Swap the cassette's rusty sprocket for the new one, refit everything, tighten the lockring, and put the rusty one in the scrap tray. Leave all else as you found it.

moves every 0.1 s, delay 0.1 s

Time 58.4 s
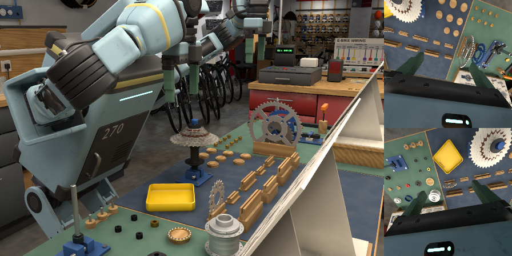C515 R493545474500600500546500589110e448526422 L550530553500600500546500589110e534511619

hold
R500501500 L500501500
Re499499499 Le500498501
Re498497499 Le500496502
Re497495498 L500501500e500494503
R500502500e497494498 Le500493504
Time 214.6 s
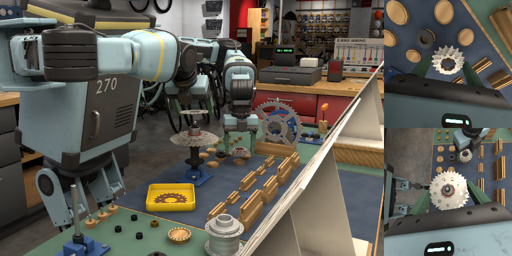C515 R501566518520579558596496471087e443518425 L539608553500600500600500501074e535528626

R500506504504503501500
R499504503503502501500
R500503502
R500502502
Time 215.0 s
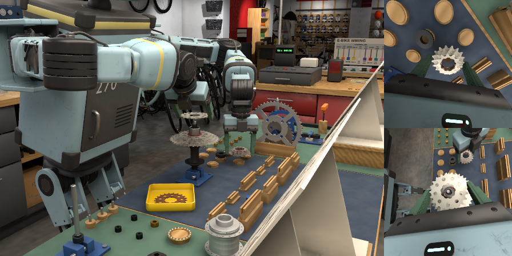C515 R501568519521576561595500468087e442521425 L539608553500600500600500501074e535528626

hold
hold
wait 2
R500501500
R500502500
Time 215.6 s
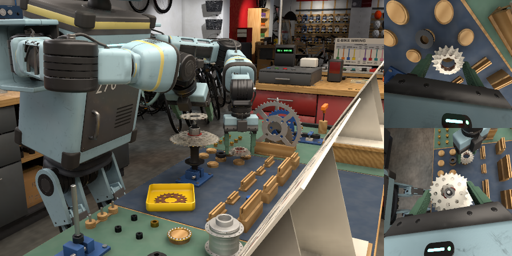C515 R501569520521576561595500468087e443521425 L539608553500600500600500501074e535528626

R500504500
R500505500
R500505500
R500505500
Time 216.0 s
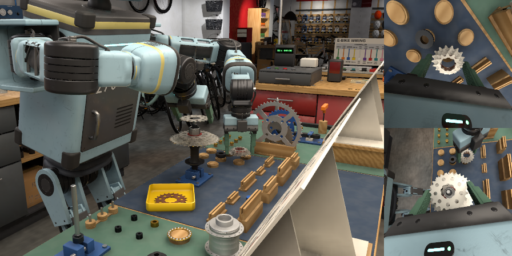C515 R501570520521576561595500468087e443522425 L539608553500600500600500501074e535528626

R500506500
R500506500
R500506500
R500505500
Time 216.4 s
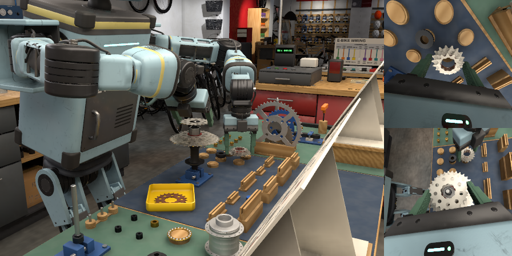C515 R501573520521576561595500468087e443523425 L539608553500600500600500501074e535528626

R499504500
R499504500
R500504500
R500503500
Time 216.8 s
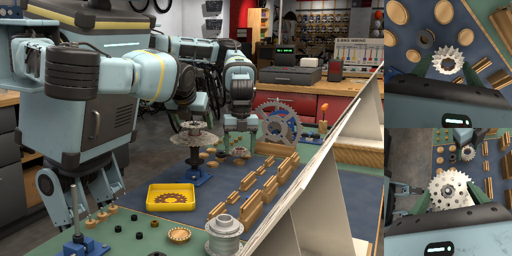C515 R501575520521576561595500468087e443525425 L539608553500600500600500501074e535528626

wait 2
R500500500
R500501500
hold
R500502500
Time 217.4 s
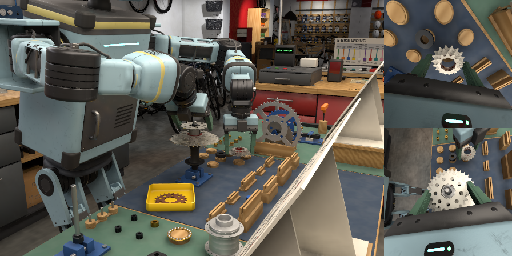C515 R501576520521576561595500468087e443525425 L539608553500600500600500501074e535528626

R500503500
hold
R500501500
R499501500
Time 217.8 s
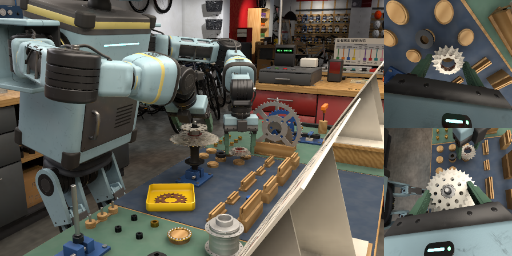C515 R501577520521576561595500468087e443525425 L539608553500600500600500501074e535528626

R499502500
hold
R499501499
R500501499500500501500
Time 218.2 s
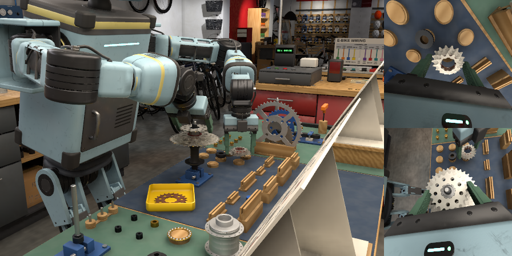C515 R501577520521576561595499468087e443526425 L540608553500600500600500501074e535528626

R500500500500500500500
R500499500500500500500
hold
hold
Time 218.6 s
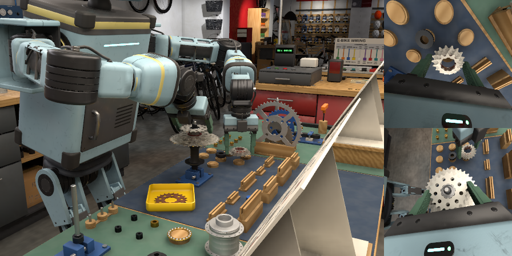C515 R501577520521576561595500467087e443526425 L539608553500600500600500501074e535528626

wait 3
R499500500
hold
hold
R500501500
hold
R500501500
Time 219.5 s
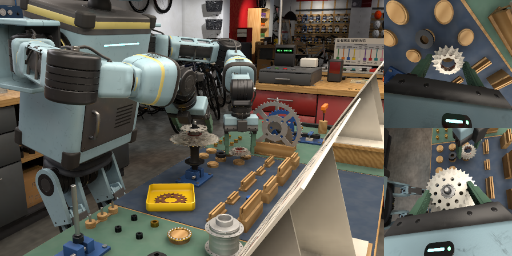C515 R501578520521576562595500468087e443526425 L539608553500600500600500501074e535528626

hold
R500501500
R501501500
R501501501
R501501500
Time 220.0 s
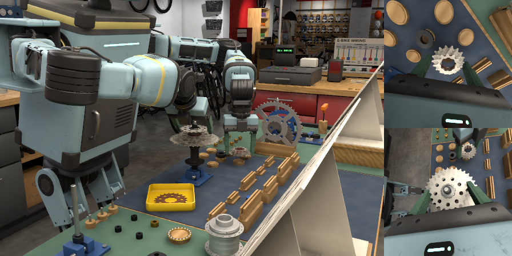C515 R501578520521576561595500468087e443526426 L539608553500600500600500501074e535528626

R500501500
R500501500
R500501500
R500501500
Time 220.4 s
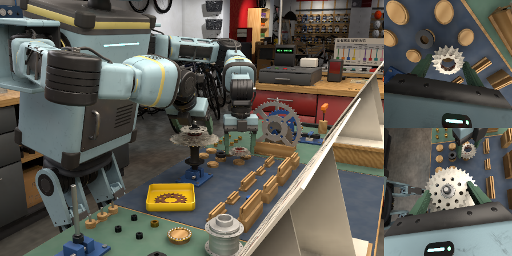C515 R501578520521576561595500468087e443527426 L539608553500600500600500501074e535528626

R501501500
R501501500
R501501500
R501502500
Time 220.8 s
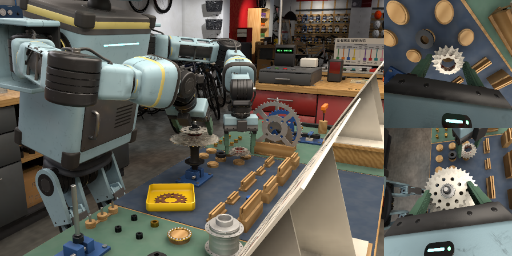C515 R501579520521576561595500468087e443527426 L539608553500600500600500501074e535528626

R501502500
R501502500
R501500500
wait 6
R500500500500500500514
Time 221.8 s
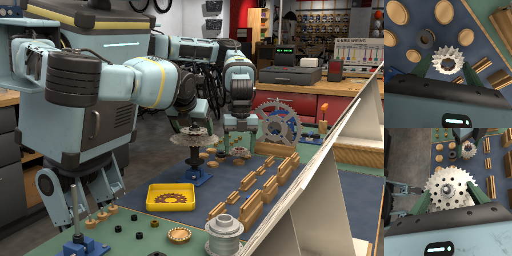C515 R501579520521576562595500468087e443527426 L539608553500600500600500501074e535528626

R500500500500500500510
R500500500
hold
hold
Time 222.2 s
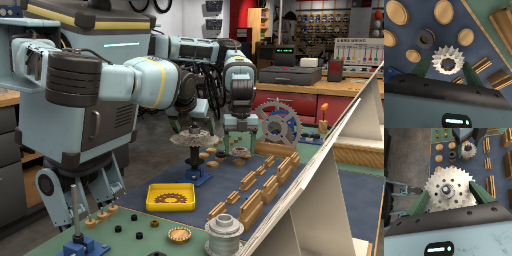C515 R501579520521576561595500467097e443527426 L539608553500600500600500501074e535528626

hold
R500499500
R499497499
R499493498
R498489497
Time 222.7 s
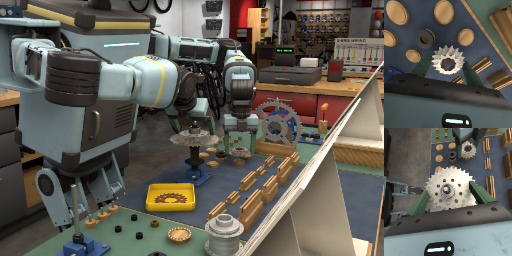C515 R501578520521576562595500468097e443527426 L539608553500600500600500501074e535528626

R498488496
R499492497
hold
hold
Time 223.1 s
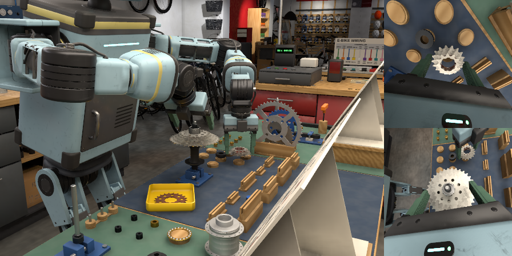C515 R500574518521576561595500467097e441525424 L539608553500600500600500501074e535528626

R500499500
R499498499500499500503
R499496498499498499500
R498496497498497499493
R497495496497495499500 L500499500
